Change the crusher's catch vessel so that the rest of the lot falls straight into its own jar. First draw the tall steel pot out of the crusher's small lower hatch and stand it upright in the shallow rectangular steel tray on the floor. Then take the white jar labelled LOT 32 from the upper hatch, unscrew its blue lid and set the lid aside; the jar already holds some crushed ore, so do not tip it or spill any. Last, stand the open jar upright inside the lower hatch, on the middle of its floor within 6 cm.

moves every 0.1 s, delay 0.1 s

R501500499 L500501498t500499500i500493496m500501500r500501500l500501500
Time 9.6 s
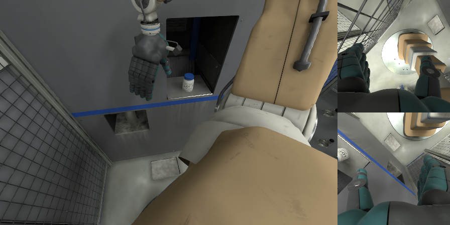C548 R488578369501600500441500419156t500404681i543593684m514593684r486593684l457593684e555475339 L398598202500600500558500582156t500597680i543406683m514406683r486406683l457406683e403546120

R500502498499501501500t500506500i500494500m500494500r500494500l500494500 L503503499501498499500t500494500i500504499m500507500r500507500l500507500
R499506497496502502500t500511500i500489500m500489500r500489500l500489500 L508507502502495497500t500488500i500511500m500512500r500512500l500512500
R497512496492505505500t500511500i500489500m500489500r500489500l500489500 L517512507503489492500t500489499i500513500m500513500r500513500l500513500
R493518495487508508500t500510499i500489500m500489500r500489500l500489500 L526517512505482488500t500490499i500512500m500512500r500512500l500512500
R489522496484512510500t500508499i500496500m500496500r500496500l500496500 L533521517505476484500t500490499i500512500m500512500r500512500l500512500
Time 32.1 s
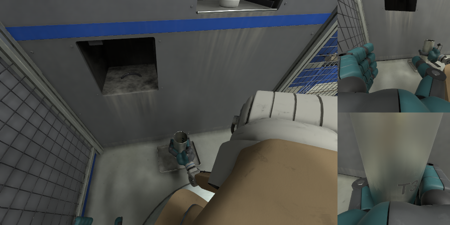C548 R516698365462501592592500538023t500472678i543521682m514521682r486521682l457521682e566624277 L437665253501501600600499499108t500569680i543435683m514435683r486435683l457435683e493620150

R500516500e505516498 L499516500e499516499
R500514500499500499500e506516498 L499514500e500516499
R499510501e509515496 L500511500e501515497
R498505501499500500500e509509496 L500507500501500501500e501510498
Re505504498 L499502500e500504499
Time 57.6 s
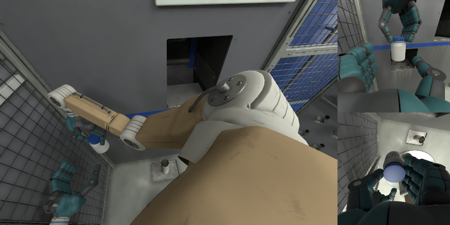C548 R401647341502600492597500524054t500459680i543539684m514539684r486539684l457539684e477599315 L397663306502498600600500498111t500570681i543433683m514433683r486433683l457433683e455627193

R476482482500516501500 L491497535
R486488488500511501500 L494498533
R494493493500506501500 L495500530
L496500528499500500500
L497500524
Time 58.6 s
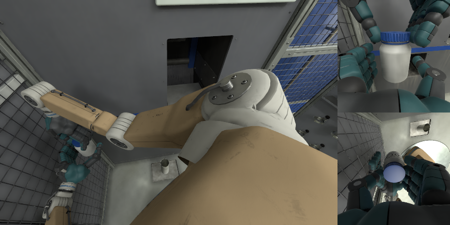C548 R391639334500600491600500501054t500459680i543539684m514539684r486539684l457539684e468592311 L391662333501499600600500499111t500570681i543433683m514433683r486433683l457433683e438617217

hold
L502500499
hold
R502501499
R502501500 L502499499
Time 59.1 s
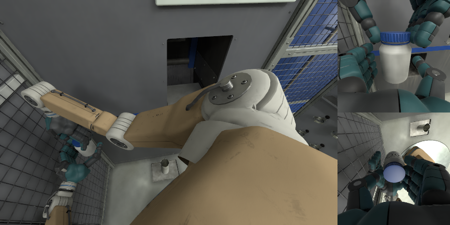C548 R391639334500600491600500501054t500459680i543539684m514539684r486539684l457539684e468592311 L391662334501500600600500499111t500570681i543433683m514433683r486433683l457433683e438617217

hold
hold
hold
Rt500523495m500486497r500486497
L502501496t500495500i500506500m500506500r500506500l500506500
L504504491t500489500i500512500m500512500r500512500l500512500
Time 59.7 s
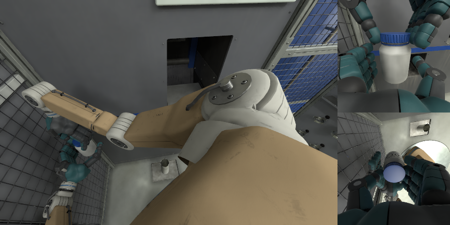C548 R391640334500600491600500501054t500459680i543539684m514539684r486539684l457539684e469592312 L392662333501500600600500499111t500570681i543433683m514433683r486433683l457433683e439617217

L505505489t500488500i500513500m500513500r500513500l500513500
Lt500489500i500513500m500513500r500513500l500513500
Lt500488500i500512500m500512500r500512500l500512500
Lt500488500i500512500m500512500r500512500l500512500
Lt500488500i500512500m500512500r500512500l500512500
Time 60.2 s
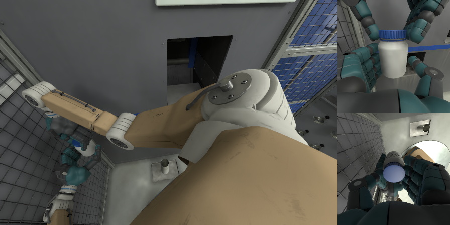C548 R391640334500600491600500501054t500458680i543538684m514538684r486538684l457538684e468592312 L393664331501500600600500499078t500556681i543452683m514452683r486452683l457452683e441619215

Lt500488500i500499500m500499500r500512500l500512500
R501500499500500500500 L503499499500500500500t500501500r500499500l500512500
Lt500496500i500502500m500502500r500502500l500502500
Lt500486498i500507499m500507499r500507499l500507499
Lt500476495i500511498m500511498r500511498l500511498
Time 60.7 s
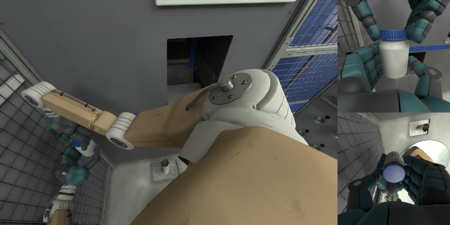C548 R391640334501600491600500501054t500458680i543538684m514538684r486538684l457538684e468592312 L393664331501500600600499499068t500550681i543456684m514456684r486456684l457456684e441619214

Lt500473494i500513498m500513498r500513498l500512498
Li500513498m500513498r500513498l500513498
hold
R501500499500498500500
R501500499500494500500
R500500499500487500500
R500500498500479500500
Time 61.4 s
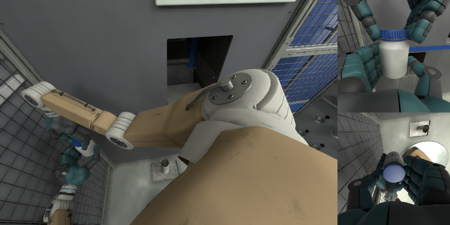C548 R391640334501600491600500506054t500458680i543538684m514538684r486538684l457538684e468591312 L393664331500500600600499500066t500549680i543456684m514456684r486456684l457456684e441619214

R501500498500470501500
R501500498500462501500
R501500498500458500500
R500499498500456500500
R501500498500456500500
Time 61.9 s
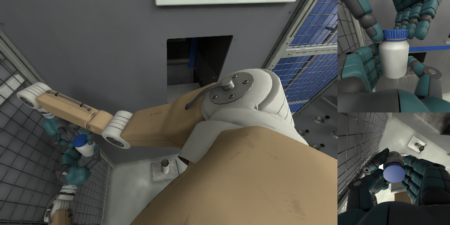C548 R391640334506600493577500563054t500458680i543538684m514538684r486538684l457538684e466589311 L393664331500500600600499500066t500549680i543456684m514456684r486456684l457456684e441619214

R501500498500457500500
R501499498500458500500
R501499498500457500500
R501500499500457500500
R501500499500457500500
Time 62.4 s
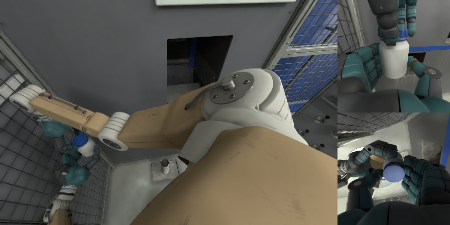C548 R392639334509600499508500600054t500458680i543538684m514538684r486538684l457538684e465588309 L393664331501500600600499499066t500549680i543456684m514456684r486456684l457456684e441619215

R501500499500457501500
R502500498500458501500
R502500498500458500500
R501500499500457500500
R501500499500457500500 L501500500
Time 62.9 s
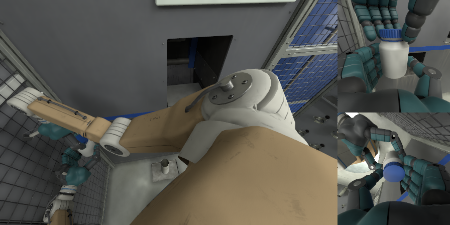C548 R392639334507600506434500575054t500458680i543538684m514538684r486538684l457538684e466591306 L393664331501500600600499499066t500549680i543456684m514456684r486456684l457456684e441619215

R502500499500458500500
R502500499500458500500
R502500499500458500500
R502500499499458500500
R502500499499458500500
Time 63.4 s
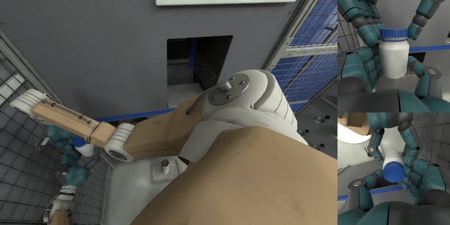C548 R392639334500600509400500505054t500458680i543538684m514538684r486538684l457538684e469596303 L393664331501500600600499499066t500549680i543456684m514456684r486456684l457456684e441619215

R501501500500458500500
R501500500500458500500
R501500500500458500500
R502500500500458500500
R502501500500458500500
